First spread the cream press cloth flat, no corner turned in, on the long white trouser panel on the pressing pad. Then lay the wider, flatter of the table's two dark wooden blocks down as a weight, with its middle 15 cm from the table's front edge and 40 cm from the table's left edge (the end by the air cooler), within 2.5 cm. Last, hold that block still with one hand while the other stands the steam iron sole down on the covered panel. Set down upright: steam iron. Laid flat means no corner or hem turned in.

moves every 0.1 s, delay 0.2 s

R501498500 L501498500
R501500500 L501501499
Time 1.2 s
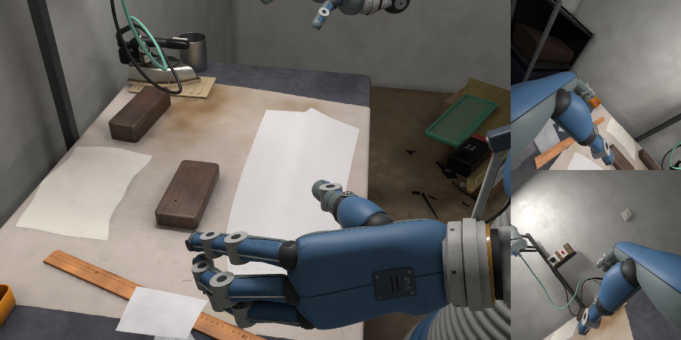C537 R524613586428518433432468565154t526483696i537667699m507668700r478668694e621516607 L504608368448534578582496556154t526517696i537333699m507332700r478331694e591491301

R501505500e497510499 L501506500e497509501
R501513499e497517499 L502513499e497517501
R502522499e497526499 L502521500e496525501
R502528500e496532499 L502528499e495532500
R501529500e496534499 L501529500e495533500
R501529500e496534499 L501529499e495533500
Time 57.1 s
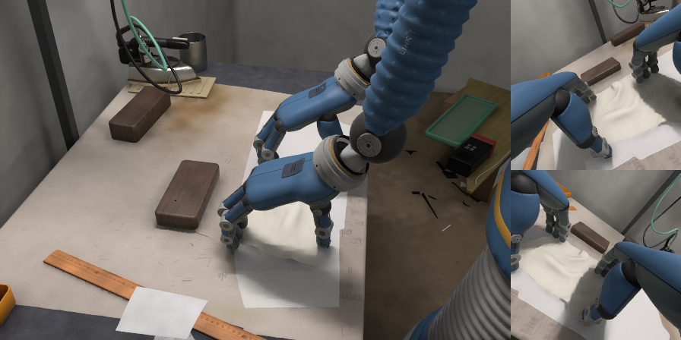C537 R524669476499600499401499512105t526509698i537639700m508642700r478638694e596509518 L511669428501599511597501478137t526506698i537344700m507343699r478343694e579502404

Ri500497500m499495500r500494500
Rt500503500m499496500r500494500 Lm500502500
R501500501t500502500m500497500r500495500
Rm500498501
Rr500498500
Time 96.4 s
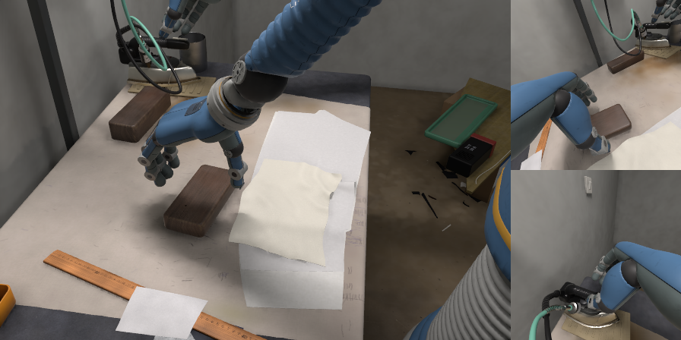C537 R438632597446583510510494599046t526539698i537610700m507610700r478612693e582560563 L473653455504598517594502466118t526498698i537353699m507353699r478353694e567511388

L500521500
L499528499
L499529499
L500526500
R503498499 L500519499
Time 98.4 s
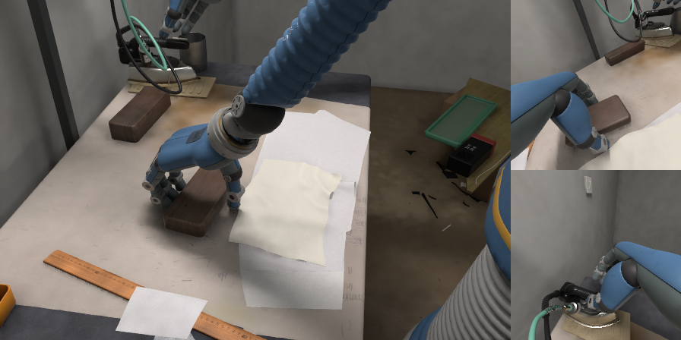C537 R438632597446583510510494599046t526539698i537610700m507610700r478612693e582559563 L472668455504598517594502466097t527491698i537369699m507366699r478365694e563519399

Lt500496500m500505500r500505500
Lt500496500m500501500r500505500
Lt500496500m500499500r500499500
Lt500496500m500499500r500499500
Lt500495500r500499500
Lt500495500
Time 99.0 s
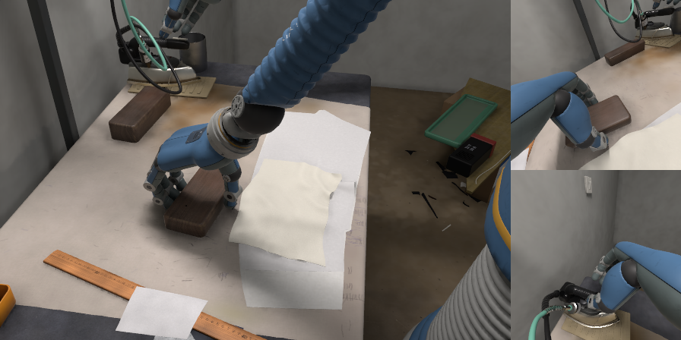C537 R438632597446583510510494599046t526539698i537610700m507610700r478612693e582559563 L472668455504598517594502466089t527484698i537369699m507369700r478370694e563519399

Lt500495500
Lt500489499i500507500m500504499r500502500
Lt501476497i500515499m500508499r500504500
Lt502465494i500521498m500511498r500506499
hold
Lt502464494i500522497m500512498r500506499
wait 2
L502496499
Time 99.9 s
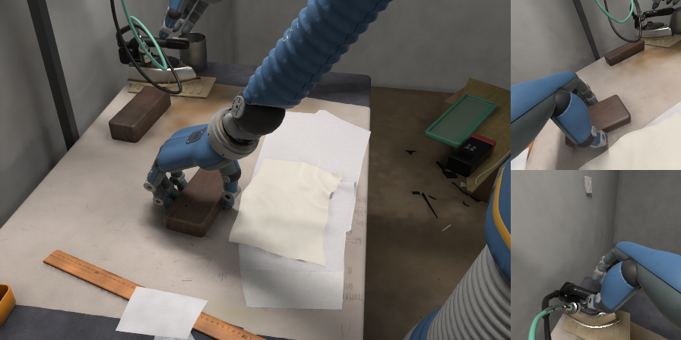C537 R438632597446583510510494599046t526539698i537610700m507610700r478612693e582559563 L472668455504598517594502466081t527479698i537371700m507371699r478371693e563519399

L503492499
L504486498
L505479497
L506476497
L507475496
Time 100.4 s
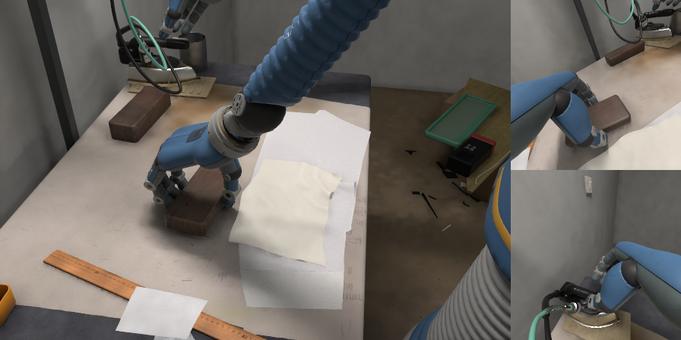C537 R438632597446583510510494599046t526539698i537610700m507610700r478612693e582559563 L472665455504598517594502466081t527479698i537372699m507371699r478371693e565517398

L506479497
L505484498
L504491499
hold
hold
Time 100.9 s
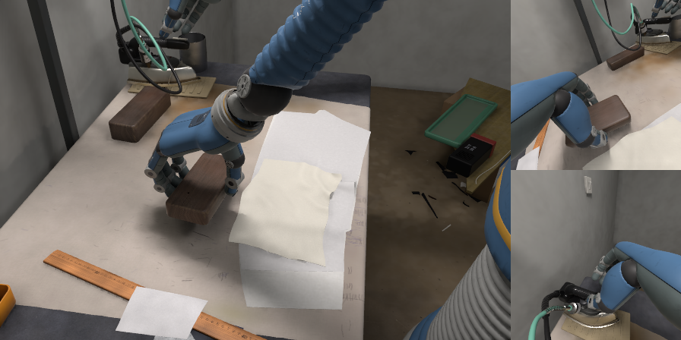C537 R438632597446583510510494599046t526539698i537610700m507610700r478612693e582559563 L474658454503599517594503467081t527479698i537372699m507371699r478371693e567512394

hold
hold
L502497499
hold
hold
L505498497500503500500
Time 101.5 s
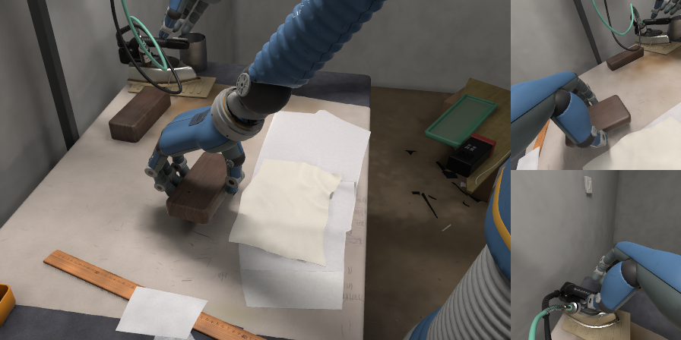C537 R438632597446583510510494599046t526539698i537610700m507610700r478612693e582559563 L474658454504598517594502466081t527479698i537372699m507371699r478371693e567512393

L508498495500506500500
L513498492500510500500
L516497490501514500500
L518497489501517500500t500464493m501511498r501505500
L519496487501519500500e476548398
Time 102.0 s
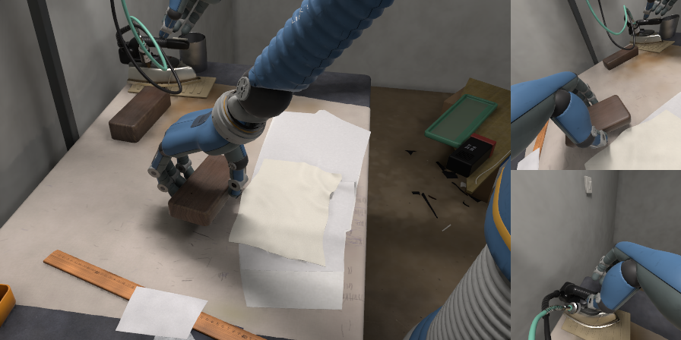C537 R438632597446583510510494599046t526539698i537610700m507610700r478612693e582559563 L477658452505599516591502459081t527479698i537372699m507371699r478371693e566512386

L520496487501520500500e479558398
L522495486502521499500e483567402
R503498499 L524495485502523499500
L525495484503524499500
L526495483503525499500
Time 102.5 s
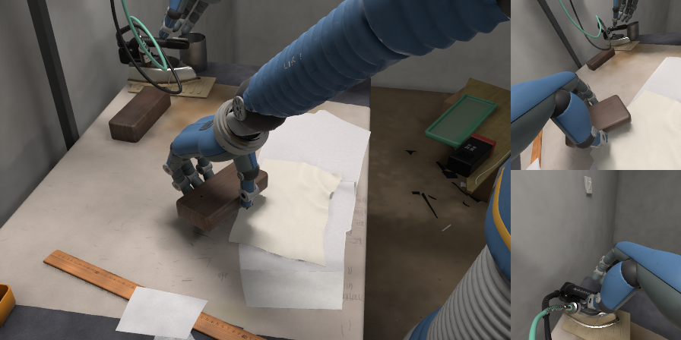C537 R438632596446583510510494599046t526539698i537610700m507610700r478612693e582559563 L485658447509599513576501436081t527479698i537372699m507371699r478371694e560524353

L525495483503524499500
L525495483502524499500
L526496484502524499500
L526496485502525498500
L526497486501525498500
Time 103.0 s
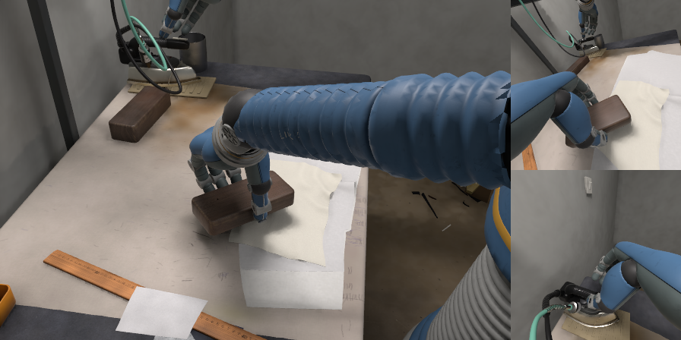C537 R438632596446583511510494599046t526539698i537610700m507610700r478612693e582559563 L495658440513599509549502413081t527479698i537372699m507371699r478371694e560548325

L526496486501525498500
R502498500 L526497486500524499500
L526497486500524499500
L526498486500523498500e494521504
L525500487500522498500
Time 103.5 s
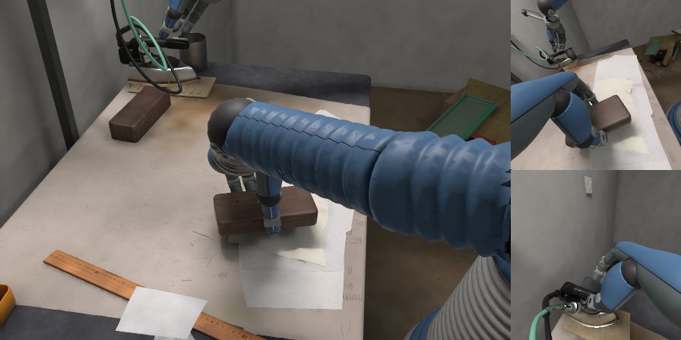C537 R438632596446583511510494599046t526539698i537610700m507610700r478612693e582560563 L506658433515599504512503401081t527479698i537372699m507371699r478371694e561562317

L522506489500518498500
L518511492499515499500
L514516495499510499500
L510516497499507499500
L506514498
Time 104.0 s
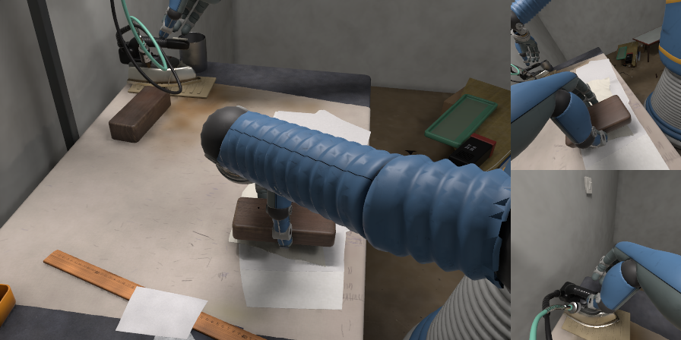C537 R438632596446583511510494599046t526539698i537610700m507610700r478612693e582559563 L514661428517599501487503401081t527479698i537372699m507371699r478371694e560567317

L503510499
L502506500
L502503500
L502500500
hold
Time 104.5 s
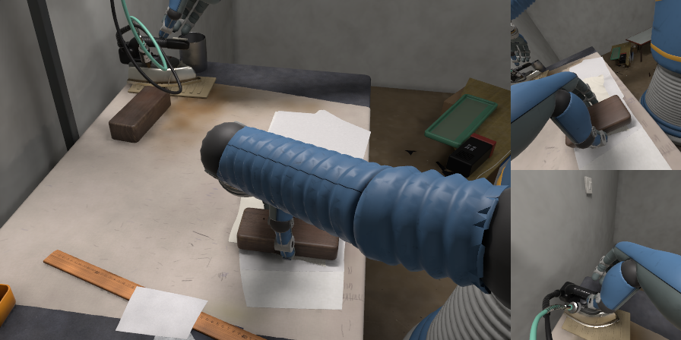C537 R438632596446583511510494599046t526539698i537610700m507610700r478612693e582559563 L516667428518598499483502401081t527479698i537372699m507371699r478371694e559570319

hold
hold
R502501500t500502500i500498500m500499500r500497500 L501499500t500478498i499513499m500507499r500503500
R500504501t501505499i500496499m500498499 Lt500496500i500502500m500501500r500501500
R498509501t500502500i500498500e490525485 Lt500501500i500499500m500499500r500499500
R497513502m500499500e489529484 Lt500502500i500497500m500497500r500497500
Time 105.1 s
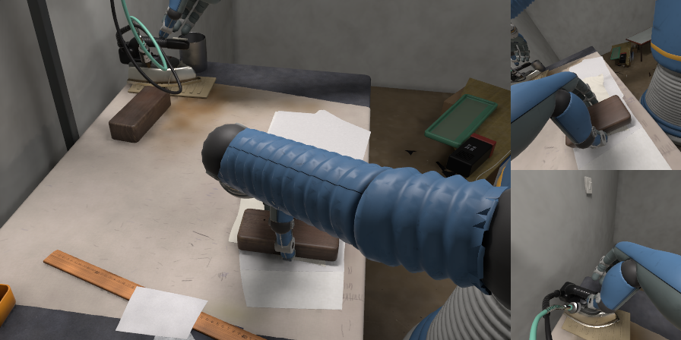C537 R438632596446583510510494599044t526540698i537609700m507610700r478610693e581560562 L516667428518598499483502401082t527479698i537372700m507371699r478371694e559570319

R496515502 Lt500502500i500496500m500496500r500496500
R496515502 Lt499506500i500494500m500494500r500493500
R496515502 Lt499511500i500490500m500490500r500490500
R495516502 Lt500508500i500493500m500493500
R495517501 Lt500504500
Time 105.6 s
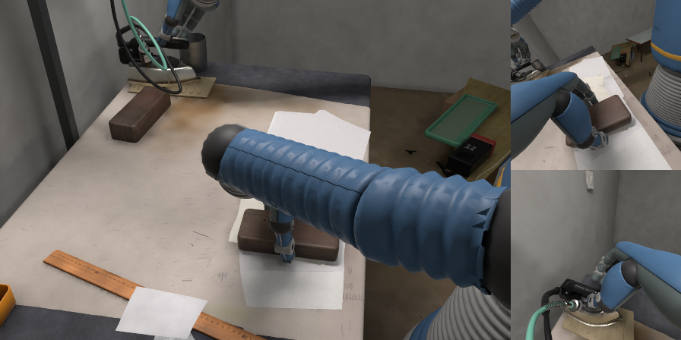C537 R435638597446584510510494599041t526541698i537608700m507609700r478609693e579566560 L516667428518598499483502401091t527484698i537366700m507366699r478366694e559570319

R495517501
R497514501
R499510500500501501500
R502507501r500502501
Lt500499500
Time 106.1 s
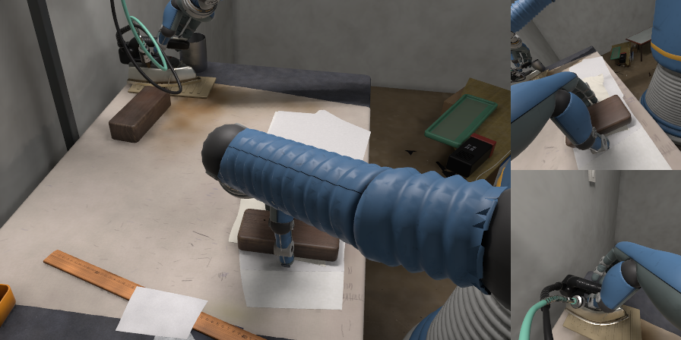C537 R432645597446584510510494599041t526541698i537608700m507609700r478608693e576574553 L516667428518598499483502401106t526492698i537360700m507360699r478359694e559570319

R505499500r499502501
Rr499501500
hold
hold
hold
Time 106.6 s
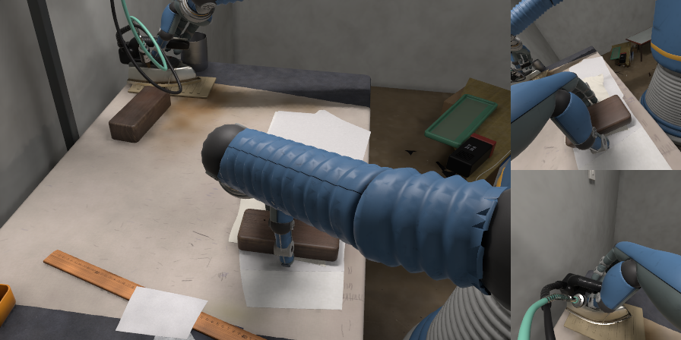C537 R430647598446584510511495599041t526541698i537608700m507609700r478609694e575578549 L516667428518598499483502401105t526491698i537360700m507360699r478359694e559570319

hold
L501498501
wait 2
Rt501505500i500494500m500495500r500495500 Lt500495500i500505500m500505500r500505500
L501498500
Rt500505500i500494500m500495500r500494500 Lt500495500i500505500m500505500r500505500
Rt500504500i500494500m500495500r500495500 Lt500496500i500505500m500505500r500505500
Rt500504500i500494500m500495500r500495500 Lt500496500i500505500m500505500r500505500
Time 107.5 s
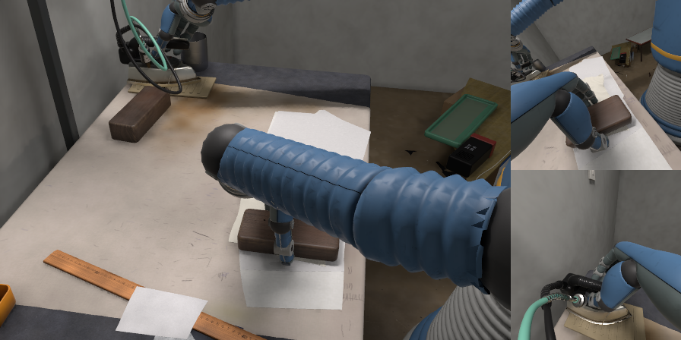C537 R430648598446583510511495599033t527545698i537603700m507605700r478606694e575578549 L516667428518598499483502401098t527487698i537364700m507363699r478362694e559570319

Rt500504500i500494500m500495500r500494500 Lt500496500i500505500m500505500r500505500
Rt500504500i500494500m500495500r500499500 Lt500496500i500505500m500505500r500505500
R507498499t500504500i500493500m500495500 Lt500496500i500501500m500501500r500505500
Rt500499500i500499499m500495500 Lt500495500i500502500m500501500r500501500
Rm500495500 Lt501481498i500509499m500505499r500502500
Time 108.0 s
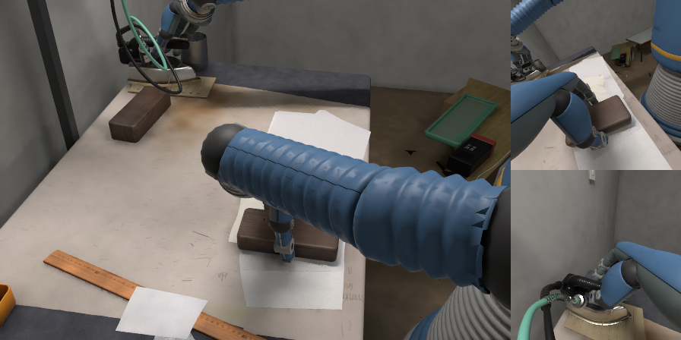C537 R430647598446583511511494599020t527551698i537595700m507597700r477599694e575578549 L516667428518598499483502401086t527482698i537370700m507370700r478369694e559570319

Rm500495500 Lt502469496i500517498m500509498r500504499
Rm500495500 Lt502465495i500519498m500511498r500505499
Rm500495500 Lt502464494i499522497m500513498r500506499
Rt500501500m500499500r501499500 Lt501464494
Rt501513497i500493498m500498498r501497499
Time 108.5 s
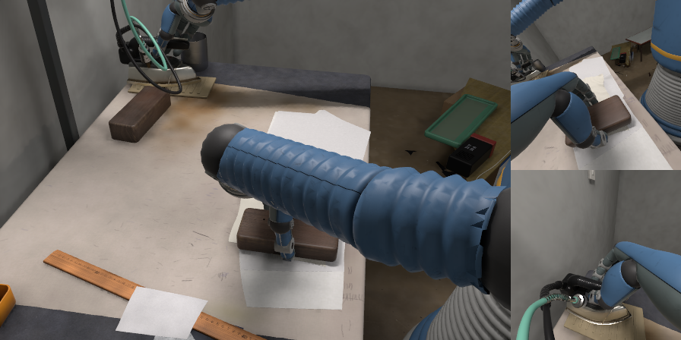C537 R431648598446583510511495599016t527550698i537595700m507589700r477600694e575578549 L516667428518598499483502402082t527479698i537372699m507371699r478370694e559570319

Rt502526492i499486495m500495496r501496499 Lm501512498
Rt503528490i499483494m500494496r500495498
Rt503529489i499482493m500495497
Rt503528490i500481493m500497499r500493498
Rm500498500r501493498
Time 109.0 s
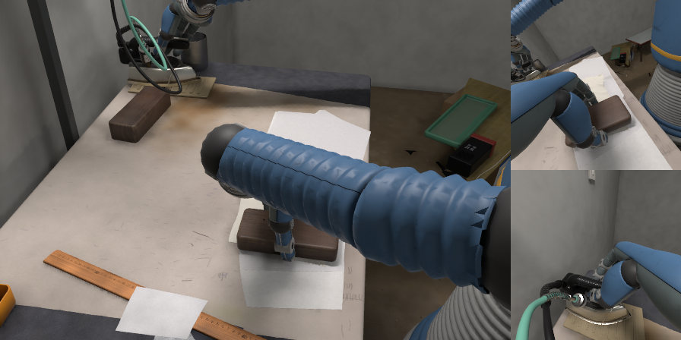C537 R431648598447584511511494599005t527557696i536594699m507582696r478601694e575578549 L516667428518598499483502402082t527479698i536372699m507371699r478371693e559570319

Rt503524491
Ri499482494m501498500r501492497
Rt503524492
hold
R505490499
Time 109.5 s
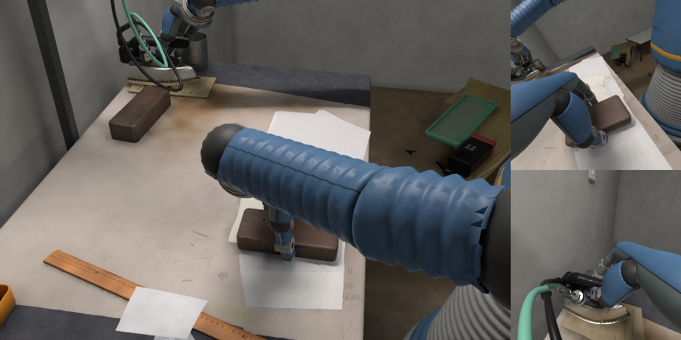C537 R431649598447584512511493599000t527561695i537591699m507579695r478602694e574579548 L516667428518598499483502402082t527479698i536372699m507372699r478371693e559570319

R505489499
R505485498
R506481498
R507477497499499502500 Lt500463494i500521498
R510475498t504527490i500480493m500497500r500496499
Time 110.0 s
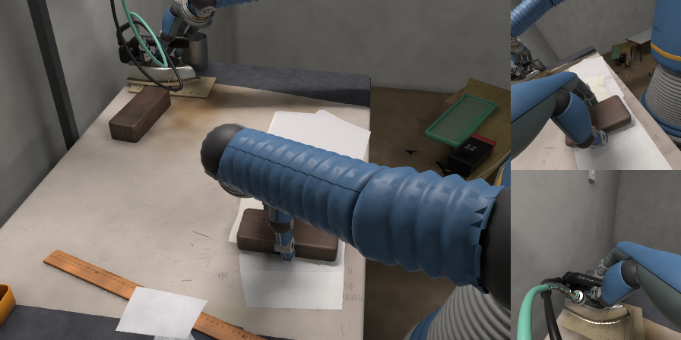C537 R431649598447584512511493599000t526562696i536591699m508578695r478602694e575578549 L516667428518598499483502401082t527479698i536372699m507372699r478371693e559570319

R514475497
R518472497
R517474496
R513477497
R509483498
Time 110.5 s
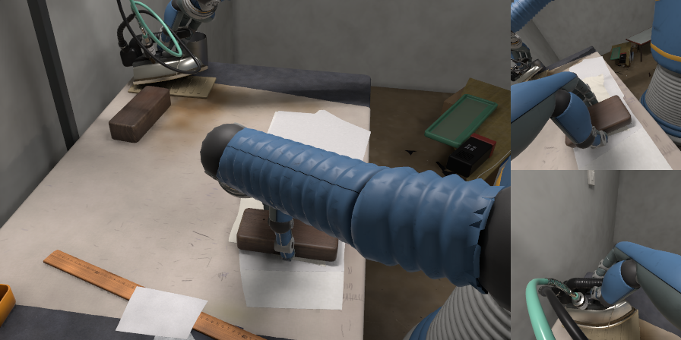C537 R433644597447584512510492599000t525562696i537591700m508577696r478602693e577570556 L516667428518598499483502401082t527479698i537372700m507372699r478371693e559570318

hold
R504490499
R504491499498500502500
Re496512495 Lt499463494r501505500
R504491499498500503500
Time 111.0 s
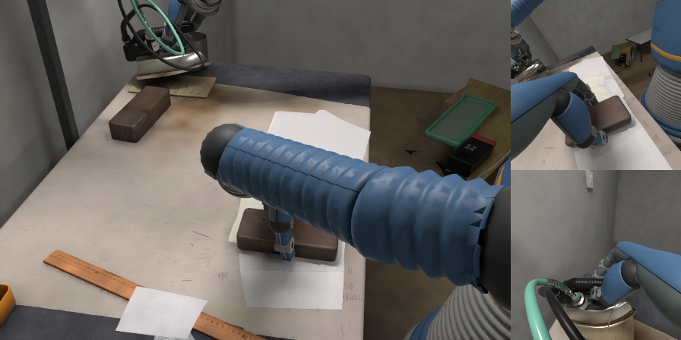C537 R436640597447584512510493599000t525562696i537591700m508577696r478602693e579565560 L516667428518598499483502401082t527480698i537372700m507372699r478371693e559570319

hold
hold
hold
hold
hold
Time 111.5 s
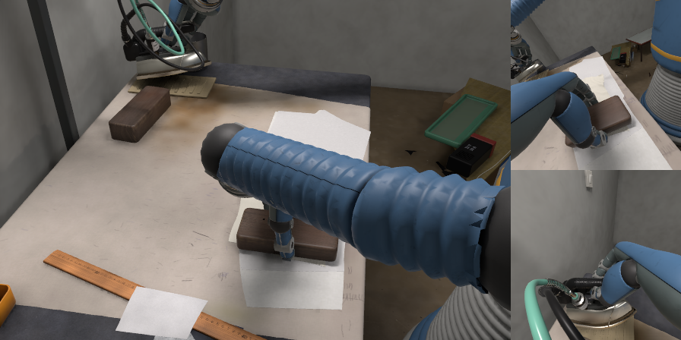C537 R436640597446583511510494599000t525562696i537591700m508577696r478602693e580565561 L516667428518598499483502401082t527480698i537373700m507372699r478371694e559570318

R505491498
R508491498
R512489496499499502500
R516487495
R521485493498498502500
R526484492498498501500
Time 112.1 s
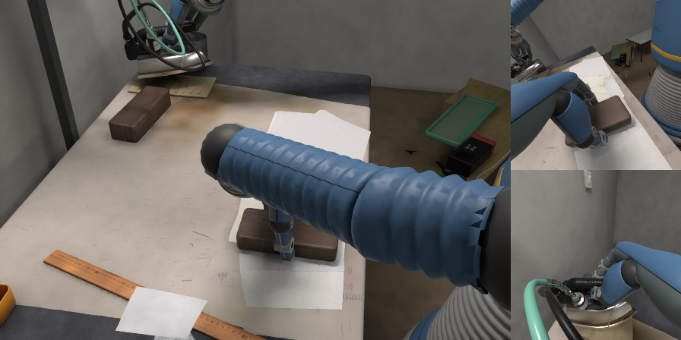C537 R438639596445583511510493599000t525562696i537591700m508577696r478602693e581563562 L516667428518598499483502401082t527480698i537372700m507372699r478371694e559570318

R532483489498497501500
R536484486498497500500e517483524
R539484482498496500500e519483525
R541485480498495499500e517488524
R542487476497495500500e518488522
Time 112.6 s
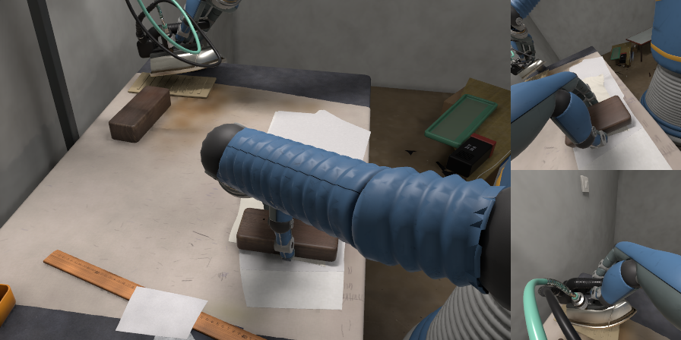C537 R449636592444582510507493600000t525562696i537591700m508577696r478602693e588553573 L516667428518598499483502401082t527480698i537373700m507371699r478371694e559570318

R544488474497494499500e518488521
R545489471497494499500e518486519
R545489470497493499500e517486517
R544490467497493500500e515489514
R542491465498494499500e512492510
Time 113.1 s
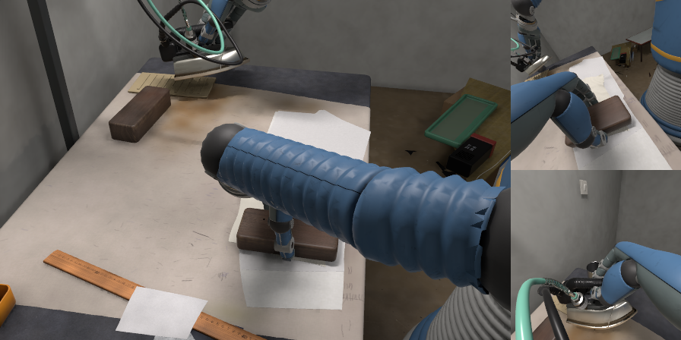C537 R466633583444583506500493600000t525562696i537591700m508577696r478602693e599545584 L516667428518598499483502401082t527480698i537373700m507371699r478371694e559571318

R539493461498494498500t505527489i500481493m500496498
R535497457498494497500r500497499
R530510456499495495500i499486494r500498500
R526511450499495495500i498485494m500493498
R525509447500495496500m500494498r500498500e486499484
